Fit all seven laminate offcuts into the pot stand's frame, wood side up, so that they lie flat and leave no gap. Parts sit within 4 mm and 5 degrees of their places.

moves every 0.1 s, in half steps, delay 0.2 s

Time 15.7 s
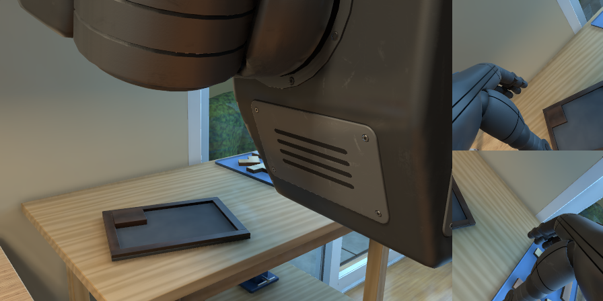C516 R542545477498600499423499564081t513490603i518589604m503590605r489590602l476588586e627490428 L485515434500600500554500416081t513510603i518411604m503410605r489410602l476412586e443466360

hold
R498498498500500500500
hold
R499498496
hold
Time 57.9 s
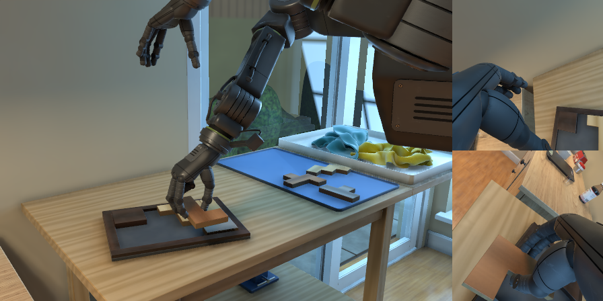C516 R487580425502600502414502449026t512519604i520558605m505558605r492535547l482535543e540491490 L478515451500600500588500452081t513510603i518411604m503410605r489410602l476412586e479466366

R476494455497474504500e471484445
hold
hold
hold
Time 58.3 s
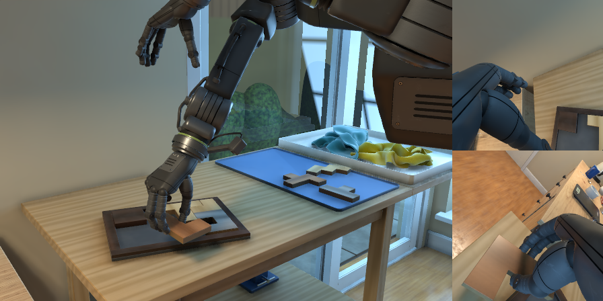C516 R480579413500600501431501428026t512519604i520558605m505558605r492535547l482535543e530485474 L478515450500600500588500452081t513510603i518411604m503410605r489410602l476412586e479465366

hold
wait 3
R504500499
R504502501
hold
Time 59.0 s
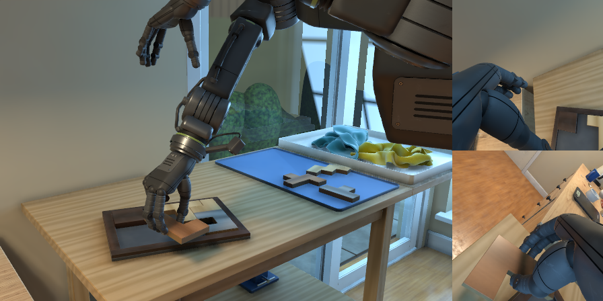C516 R480579412500600500432500427026t512519604i520558605m505558605r492535547l482535543e530486473 L478515451500600500588500452081t513510603i518411604m503410605r489410602l476412586e479466366

hold
hold
B500501499
B502507492
B506517479
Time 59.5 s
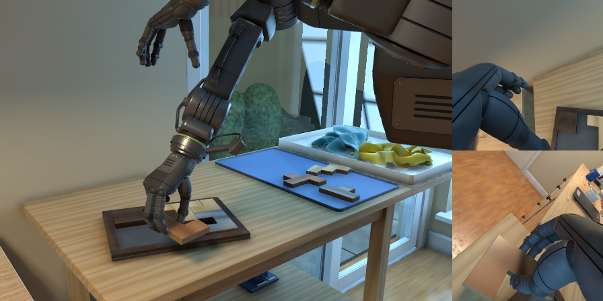C516 R480579413500600500432500427026t512519604i520558605m505558605r492535547l482535543e530486474 L478515451500600500588500452081t513510603i518411604m503410605r489410602l476412586e479466366

B510529463
B514540450
B518549440
B521554433
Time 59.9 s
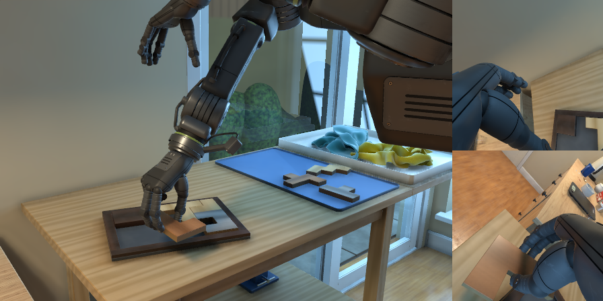C516 R477579415500600500427500431026t512519604i520558605m505558605r492535547l482535543e530486472 L478515453500600500585500447081t513510603i518411604m503410605r489410602l476412586e472466368

B521556429
B521556429
R506498499 B520553433
B518547441
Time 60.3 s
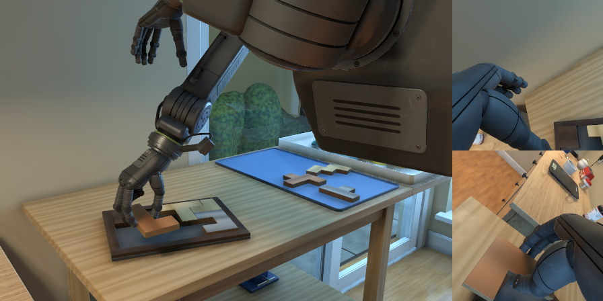C516 R466580420500600500415500447026t512519604i520558605m505558605r492535547l482535543e529486467 L473515457500600500573500432081t513510603i518411604m503410605r489410602l476412586e453466375

B514538452
B510527465
B505516480
hold
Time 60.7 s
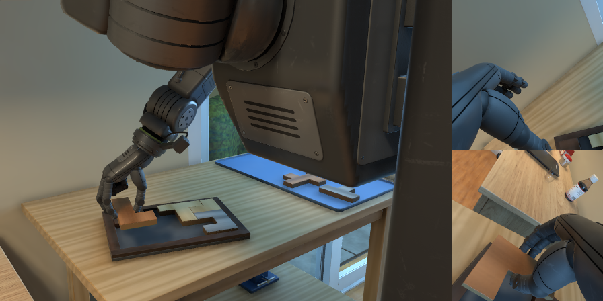C516 R456580428500600500407501464026t512519604i520558605m505558605r492535547l482535543e528486462 L471516463500600500558500419081t513510603i518411604m503410605r489410602l476412586e435466388

hold
hold
hold
hold
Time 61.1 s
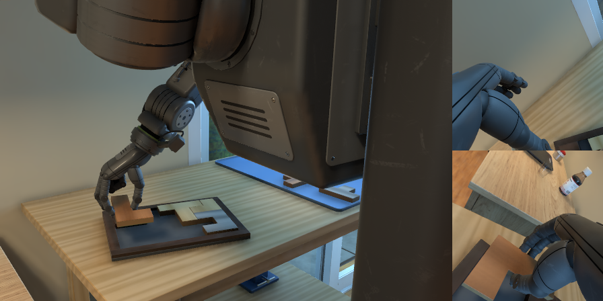C516 R456579429500600500406500466026t512519604i520558605m505558605r492535547l482535543e528486462 L472515464500600500557500418081t513510603i518411604m503410605r489410602l476412586e434465389

hold
hold
Rt502517496i500493499m500491497r499501499
hold
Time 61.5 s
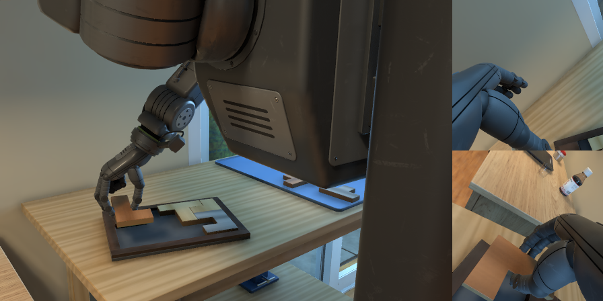C516 R456580429500600500406500466026t512519604i520558605m505558605r492535547l482535543e528486461 L471515464500600500557500418081t513510603i518411604m503410605r489410602l476412586e433466388

hold
hold
R502504500
R503512504e503516504
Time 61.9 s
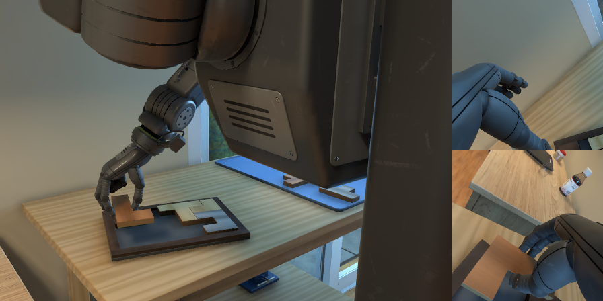C516 R456579429500600500406500466026t513519604i520558605m506558605r491536547l482535543e528486461 L472515464500600500557500418081t513510603i518411604m503410605r489410602l476412586e433466388

R503526506
R503538508e505548507
R503538506
R503530504e507540505
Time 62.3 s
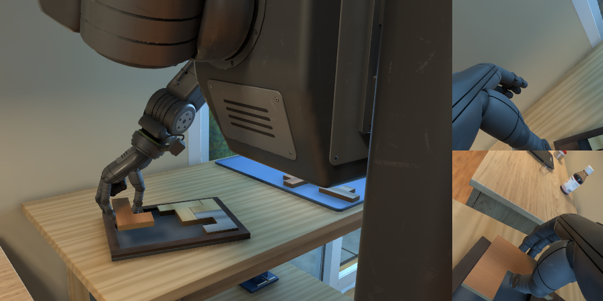C516 R456583430500600500406500466026t513519604i520558605m506558605r491536547l482535543e529490462 L471515464500600500557500418081t513510603i518411604m503410605r489410602l476412586e433465388

hold
R502508500
hold
hold
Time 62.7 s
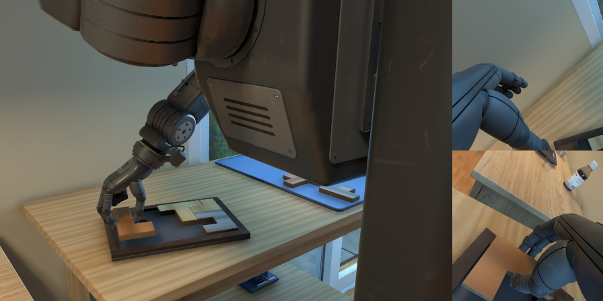C516 R456587431500600500406500466026t513519604i520558605m506558605r491536547l482535543e529495463 L471515464500600500557500418081t513510603i518411604m503410605r489410602l476412586e433465388

hold
R504504497484500502500e462460473 Le502502502
R503506504470500504500
R505508509462498501500e459464467
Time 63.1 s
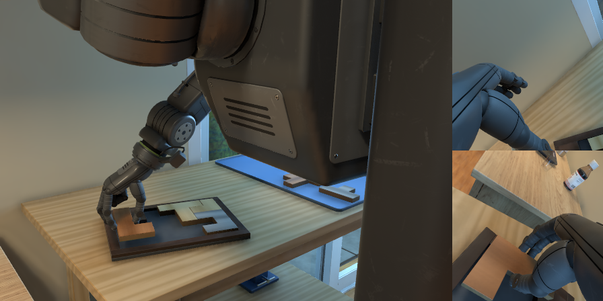C516 R456587431500600500406500466026t513519604i520558605m506558605r491536547l482535543e530495463 L471515464500600500557500418081t513510603i518411604m503410605r489410602l476412586e433465388

R507510507472498500500
R510514503
hold
hold
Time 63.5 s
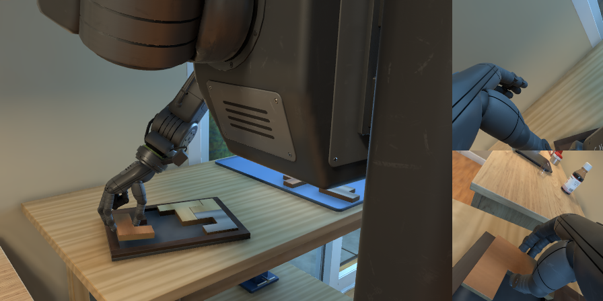C516 R456589432499598483406493466026t513519604i520558605m506558605r491536547l482535543e524490459 L471515464500600500557500418081t513510603i518411604m503410605r489410602l476412586e434465388

hold
hold
hold
hold
R500498500
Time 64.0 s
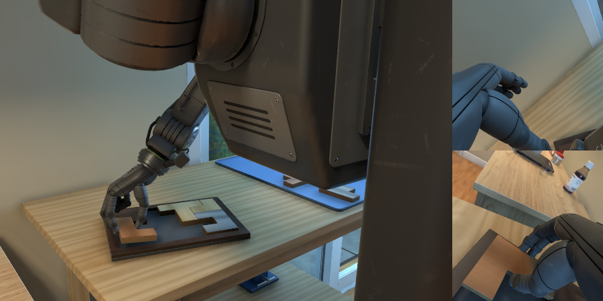C516 R457590432499598481406493466026t513519604i520558605m506558605r491536547l482535543e524492459 L471515464500600500557500418081t513510603i518411604m503410605r489410602l476412586e434465388

R500500500
R500504500502500500500e500512502
R502510498
Rt503517496i498492498
R502506498
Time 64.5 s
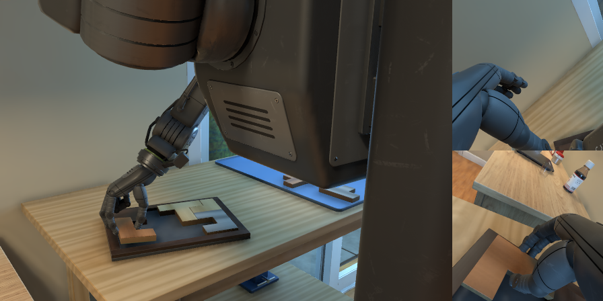C516 R456590432499598482406493466026t513519604i520558605m506558605r491536547l482535543e524492459 L471515464500600500557500418081t513510603i518411604m503410605r489410602l476412586e434465388

hold
hold
hold
Rt500517495i500492498
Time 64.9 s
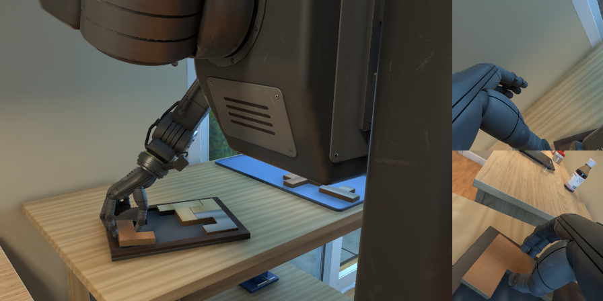C516 R456591432499598482406493466026t514519605i519558605m506558605r491536547l482535543e524494459 L471515464500600500557500418081t513510603i518411604m503410605r489410602l476412586e433465388

hold
R504498499502494502500
R504498501504490503500
hold
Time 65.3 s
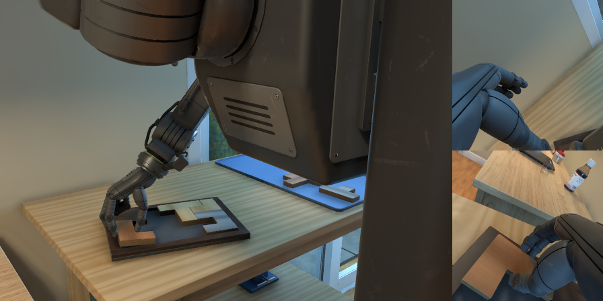C516 R456591432499598482406493466026t514519604i520558605m506558605r491536547l482535543e524494459 L471515464500600500557500418081t513510603i518411604m503410605r489410602l476412586e433465388

hold
hold
hold
R502498498500502500500
